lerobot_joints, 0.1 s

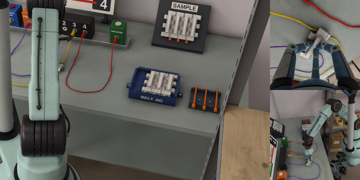R joints -70 37 93 -13 46 -144, 167 517 29, 2 2 -100, -73 -68 -3, 7, tips 0 -15 145, 6 8 143, -6 8 142. Torso joints 237. Base. Camera -173 -670 1054, 39 60 -70, 86 -51 4
{"j1.pos": -70.0, "j2.pos": 36.9, "j3.pos": 93.2, "j4.pos": -13.1, "j5.pos": 45.8, "j6.pos": -144.0, "grip.pos": 5, "thumb_x.pos": 0.0, "thumb_y.pos": -15.0, "thumb_z.pos": 145.4, "index_x.pos": 6.3, "index_y.pos": 7.6, "index_z.pos": 142.8, "middle_x.pos": -6.4, "middle_y.pos": 7.6, "middle_z.pos": 142.2, "t1.pos": 236.9, "forward.pos": 0.0, "left.pos": 0.0, "turn_left.pos": 0.0}

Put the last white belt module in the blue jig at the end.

{"j1.pos": -70.4, "j2.pos": 35.0, "j3.pos": 92.6, "j4.pos": -12.6, "j5.pos": 48.4, "j6.pos": -143.3, "grip.pos": 0, "thumb_x.pos": 0.0, "thumb_y.pos": 1.0, "thumb_z.pos": 136.7, "index_x.pos": -4.7, "index_y.pos": -3.4, "index_z.pos": 133.8, "middle_x.pos": 4.6, "middle_y.pos": -2.4, "middle_z.pos": 134.1, "t1.pos": 236.9, "forward.pos": 0.0, "left.pos": 0.0, "turn_left.pos": 0.0}
